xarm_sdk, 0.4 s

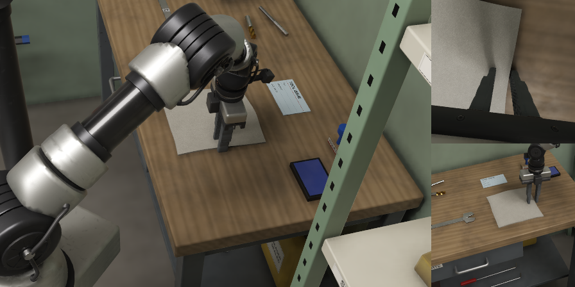R 86 585 834, -5 7 -100, 67 -74 -9, 27. Camera 458 -349 1868, -26 64 -72, 88 47 9
arm.set_servo_cartesian([86.3, 584.7, 834.5, -175.1, -0.3, 42.3])
arm.set_gripper_position(181)

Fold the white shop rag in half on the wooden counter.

arm.set_servo_cartesian([86.5, 583.7, 828.6, -175.8, -0.3, 42.3])
arm.set_gripper_position(108)
